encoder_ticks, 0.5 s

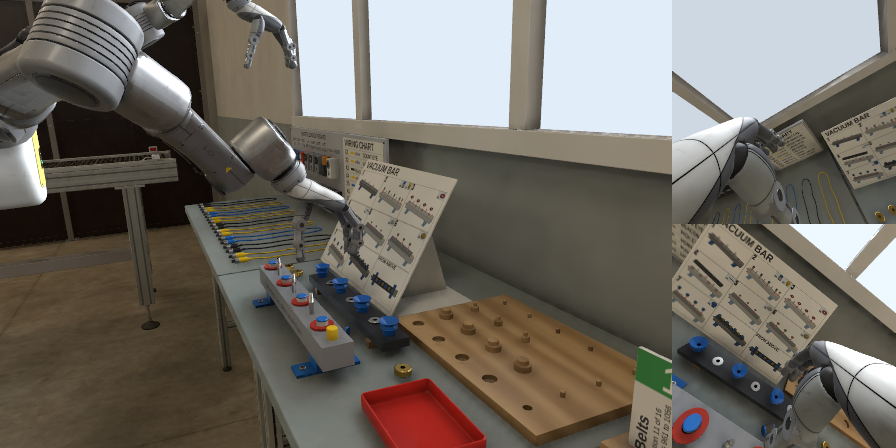R joints 44 96 -73 126 34 -47 84, 549 -456 139, 0 0 -100, 98 -20 0, 81, tips 11 2 134, 25 100 136, 6 99 135, -12 100 131. L joints 111 37 -67 69 -102 90 -124, 674 -30 506, 0 0 -100, -100 0 0, 104, tips 9 10 133, 25 -112 135, 6 -113 135, -11 -113 131. Torso joints 756. Camera 85 -1242 415, 51 82 -24, 84 -54 -5
2547,3138,1219,3487,2439,1517,3004,81,11,2,134,25,100,136,6,99,135,-12,100,131,3314,2464,1283,2835,891,3069,639,104,9,10,133,25,-112,135,6,-113,135,-11,-113,131,756

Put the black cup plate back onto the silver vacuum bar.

2599,3054,1200,3421,2461,1482,2984,74,11,4,134,25,98,136,6,95,135,-12,96,131,3317,2463,1284,2830,892,3071,635,104,9,10,133,25,-112,135,6,-113,135,-11,-113,131,752
